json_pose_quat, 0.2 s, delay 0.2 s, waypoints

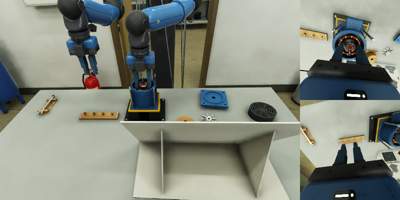R 450 -281 201, 0 0 -100, 0 100 0, 23. L 469 -80 146, 0 0 -100, 0 100 0, 38. Camera 1042 -4 525, -78 -7 -63, -5 100 -6
{"right": {"position": [0.450, -0.281, 0.201], "rotation": [0.001, -0.002, 1.000, 0.000], "gripper": 0.023}, "left": {"position": [0.469, -0.080, 0.146], "rotation": [0.000, 0.001, 1.000, 0.001], "gripper": 0.038}}

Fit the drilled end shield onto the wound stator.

{"right": {"position": [0.450, -0.282, 0.202]}, "left": {"position": [0.469, -0.080, 0.171], "rotation": [0.001, 0.001, 1.000, 0.000]}}
